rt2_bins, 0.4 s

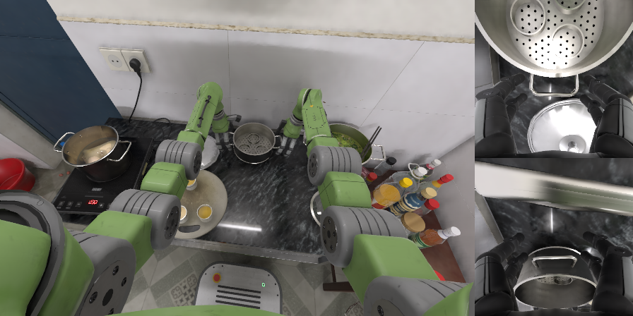R 677 -121 802, -1 20 -98, -100 -2 0, 92, tips 19 -54 147, 18 54 147, -18 54 147, -18 -54 147. L 669 126 803, 1 -21 -98, -100 -3 0, 92, tips 19 54 147, 18 -54 147, -18 -54 146, -18 54 147. Base. Camera 106 9 1503, 55 7 -83, 12 -99 0

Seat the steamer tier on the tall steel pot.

0 128 128 128 128 128 128 68 128 128 128 128 128 128 128 128 128 128 128 128 128 128 128 128 128 128 185 128 96 125 128 148 128 128 128 128 128 128 128 128 128 128
